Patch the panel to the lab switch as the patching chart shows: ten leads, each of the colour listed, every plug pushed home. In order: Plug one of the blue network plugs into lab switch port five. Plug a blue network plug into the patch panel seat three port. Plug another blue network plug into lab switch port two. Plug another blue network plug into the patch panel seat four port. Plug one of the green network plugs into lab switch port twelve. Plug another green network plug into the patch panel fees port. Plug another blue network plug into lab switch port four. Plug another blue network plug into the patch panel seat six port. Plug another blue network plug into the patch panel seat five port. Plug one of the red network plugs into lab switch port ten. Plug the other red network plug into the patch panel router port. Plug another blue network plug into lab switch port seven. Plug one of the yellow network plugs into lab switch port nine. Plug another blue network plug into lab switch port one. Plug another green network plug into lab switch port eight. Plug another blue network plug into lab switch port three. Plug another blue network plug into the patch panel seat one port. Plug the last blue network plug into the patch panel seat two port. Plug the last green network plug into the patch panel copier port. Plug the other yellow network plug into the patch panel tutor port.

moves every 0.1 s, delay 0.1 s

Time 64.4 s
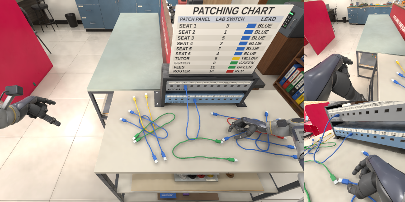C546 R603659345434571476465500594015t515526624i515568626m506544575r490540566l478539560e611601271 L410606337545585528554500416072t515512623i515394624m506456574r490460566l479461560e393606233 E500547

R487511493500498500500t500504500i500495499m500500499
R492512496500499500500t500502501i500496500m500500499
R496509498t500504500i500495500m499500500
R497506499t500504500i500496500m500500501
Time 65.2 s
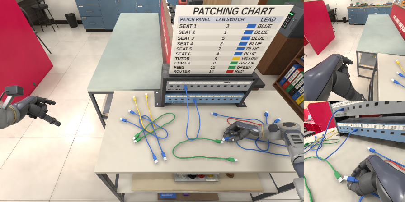C546 R598664343434571474463499593005t517532625i516560626m506544575r490540566l478539560e609604270 L410607337545585528554500416072t515512623i515394624m506456574r490460566l479461560e393606234 E500547

Rt498503499i500497499
Rt499513495i502487495m500500498r500500499l501500499
R500503497t501524490i504477489m500500497r500500497l501500497
R500500498t502529487i506472486m500500497
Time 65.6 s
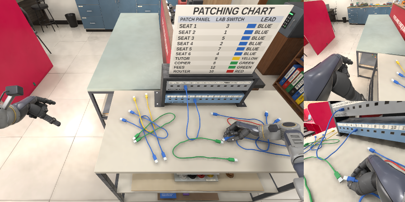C546 R598664343434571474463499593002t517533624i516557626m506544574r490540565l479539559e609604270 L410607337545585528554500416072t515512623i515394624m506456574r490460566l479461560e393606234 E500547

R500496498t501528488m500500497r500500497l501500497
R500491498t501524490i503475488m500500497r500500497l501501497
R499488498t501516494i503483493m500500497
R499488498t501512496i502487495m500500497r500500497l500500498
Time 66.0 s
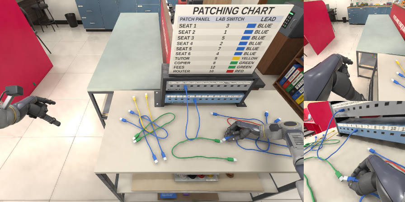C546 R598662343434571474463500593001t516535624i516557625m506544570r490540561l479540555e610605268 L410606337545585528554500416072t515512623i515394624m506456574r490460566l479461560e392606233 E500547

Rm500500497r500500497l500500498
Rt501513496m500500497l500500498
R500499499m500500497r500501498l500501498
hold
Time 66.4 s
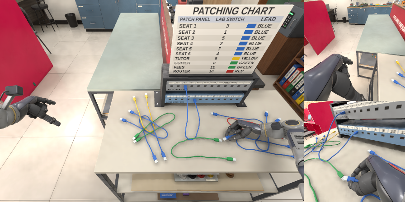C546 R598660343434571474463500593002t516534624i516557625m506544566r491540558l479540553e610605266 L410606337545585528554500416072t515512623i515394624m506456574r490460566l479461560e393606233 E500547

R500499499m500500497l500501499
Rm500501498r499501499l500501499
hold
R500499499
R501494500499501502500r500502499
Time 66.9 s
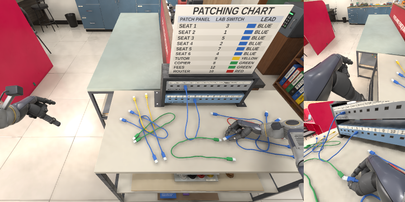C546 R598660343434571474463500593002t516534624i516557625m507545563r490541557l478541551e610605266 L410606337545585528554500416072t515512623i515394624m506456574r490460566l479461560e393606233 E500547

R504487501499503504500
R508477503498506507500
R512469505497509511500e507491500
R515464506497510513500
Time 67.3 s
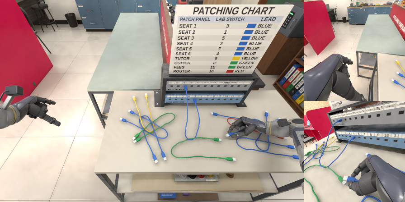C546 R600652344427564477469500595002t516534624i516557625m507545563r490543556l478541551e611604266 L410607337545585528554500416072t515512623i515394624m506456574r490460566l479461560e393606233 E500547

R516462506497510514500
R516460506497510515500
R515460506497510515500
R514459506498510515500
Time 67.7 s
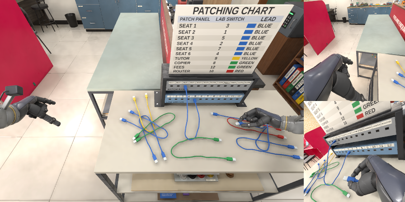C546 R606635347412546486485500599002t516534624i516557625m507545563r490543556l478541551e614600266 L410606337545585528554500416072t515512623i515394624m506456574r490460566l479461560e392606233 E500547

R513459505498510515500e505495495
R512460504499510515500
R511460504500510515500
R511461505500510515500
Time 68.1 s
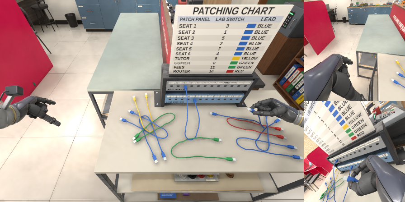C546 R612616351403525500500500600002t516534624i516557625m507545563r490543556l478541551e616598264 L410606337545585528554500416072t515512623i515394624m506456574r490460566l479461560e392606233 E500547

R510460506501510514500
R508458505501510513500e501504487
R506457502501510512500e501504484
R504453500502511510500t502515496i502486495e500505482
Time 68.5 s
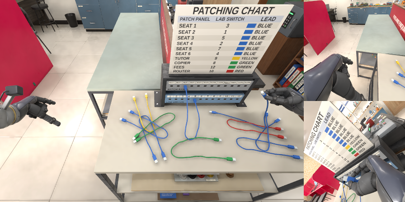C546 R616598354401505515515501599002t516534624i516557625m507545563r490543556l478541551e616600259 L410606337545585528554500416072t515512623i515394624m506456574r490460566l479461560e392606233 E500547

R503449499502511508500t502513496i502487495e500504482
R502450498502511507500e500504483
R502452498502512507500e500503485
R502451498503512507500t502516494i503484494e501500487
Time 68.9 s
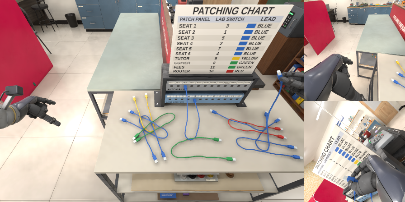C546 R617576355405492531531501595002t517534624i516557625m507545563r490543556l478541551e617601252 L410606337545585528554500416072t515512623i515394624m506456574r490460566l479461560e393606233 E500547

R502450498503511507500t501513496i502487496e502497490
R501451499503511507500e504495492
R500452500504511507500i502487495e505493493
R500451501504511507500t502514495i503485494e507489495
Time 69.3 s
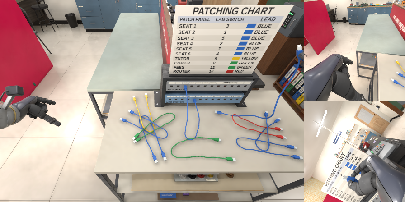C546 R618554355413481546547501588002t517534624i516558626m507545563r490543556l478541551e618600247 L410607337545585528554500416072t515512623i515394624m506456574r490460566l479461560e393606233 E500547

R501450502504511507500t502517494i503482493e509485496
R502450502505512506500t501513496i502487495e512479497
R502450502505512506500t501516495i503484494
R500449501505511506500t501514495i503485494
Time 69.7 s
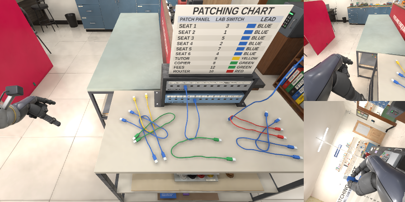C546 R620532357425470559561501579002t517534624i516557626m507545563r490543556l478541551e622593245 L410607337545585528554500416072t515512623i515394624m506456574r490460566l479461560e393606233 E500547

R499449500505511506500t501513496i502487495
R499454500505511505500t501516495i502484494e515447485
R500459499504510505500t501515495i502485494
R500468499503507504500t501513496i502487495
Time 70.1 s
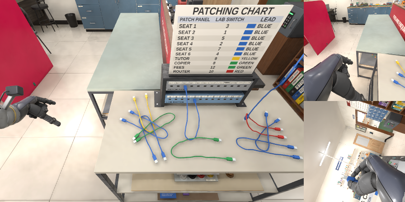C546 R620511358438460567573501568002t517534624i516557626m507545563r490543556l478541551e628576241 L410607337545585528554500416072t515512623i515394624m506456574r490460566l479461560e393606233 E500547

R501478499503505503500
R501489500
R501497499
hold
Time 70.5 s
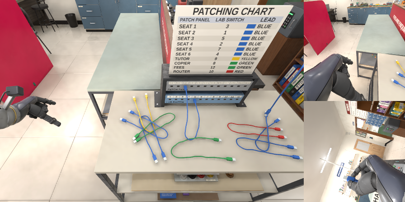C546 R620503359443456570577502564002t517534624i516558625m507545563r490543556l478541551e630556236 L410607337545585528554500416072t515512623i515394624m506456574r490460566l479461560e393606233 E500547

hold
hold
hold
hold
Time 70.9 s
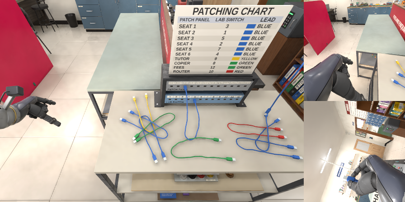C546 R621503359443456570577502564002t517534624i516558625m507545563r490543556l478541551e630556235 L410607337545585528554500416072t515512623i515394624m506456574r490460566l479461560e393606233 E500547

R498499499
hold
R499499498
hold
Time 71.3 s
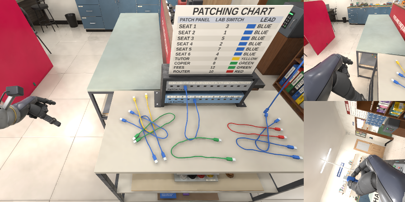C546 R620503359443456570577502564002t517534624i516558625m507545563r490543556l478541551e630555235 L410607337545585528554500416072t515512623i515394624m506456574r490460566l479461560e393606233 E500547

hold
hold
hold
hold
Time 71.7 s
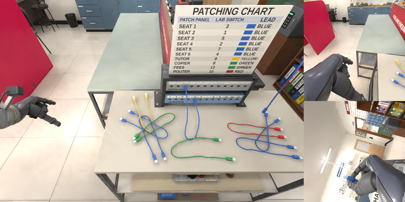C546 R620503359443456570577502564002t517534624i516558625m507545563r490543556l478541551e630555235 L410607337545585528554500416072t515512623i515394624m506456574r490460566l479461560e393606233 E500547

hold
hold
hold
hold
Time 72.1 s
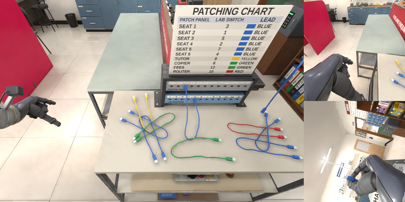C546 R620503359443456570577502564002t517534624i516558625m507545563r490543556l478541551e630555235 L410607337545585528554500416072t515512623i515394624m506456574r490460566l479461560e393606233 E500547

hold
hold
hold
hold
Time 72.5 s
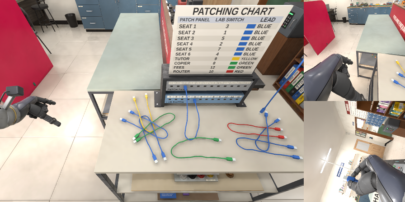C546 R620503359443456570577502564002t517534624i516557625m507545563r490543556l478541551e630555235 L410607337545585528554500416072t515512623i515394624m506456574r490460566l479461560e393606233 E500547

hold
hold
Rt500513496i502486495
hold
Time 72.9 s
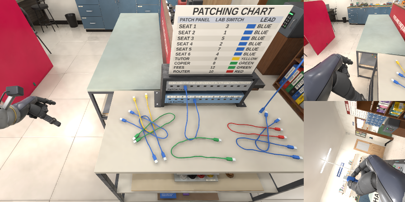C546 R620503359443456570577502564002t517534624i516557625m507545563r490543556l478541551e630555235 L410607337545585528554500416072t515512623i515394624m506456574r490460566l479461560e393606233 E500547

hold
hold
hold
hold
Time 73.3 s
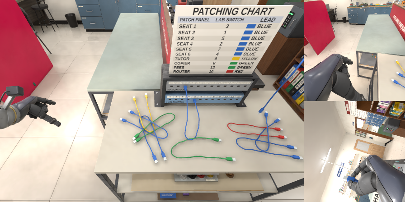C546 R620503359443456570577502564002t517534624i516558626m507545563r490543556l478541551e630555235 L410607337545585528554500416072t515512623i515394624m506456574r490460566l479461560e393606233 E500547

hold
hold
Re501506504
Re501511506
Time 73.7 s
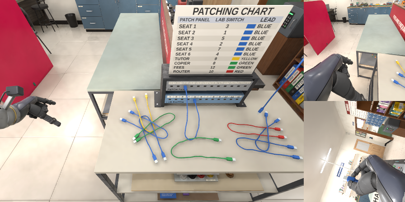C546 R620503359443456570577502564002t517534624i516558626m507545563r490543556l478541551e630555235 L410607337545585528554500416072t515512623i515394624m506456574r490460566l479461560e393606233 E500547

Re501519509 Le499502501
R500499499e500529515
Re499533519
Re497535522
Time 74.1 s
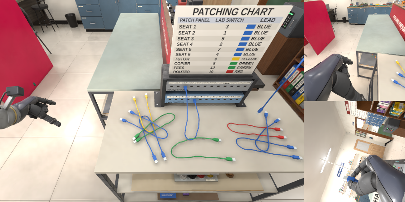C546 R620503359443456570577502564002t517534624i516558626m507545563r490543556l478541551e630564239 L410607337545585528554500416072t515512623i515394624m506456574r490460566l479461560e393607233 E500547

Re494537527
Re491534529
Re489530528
hold
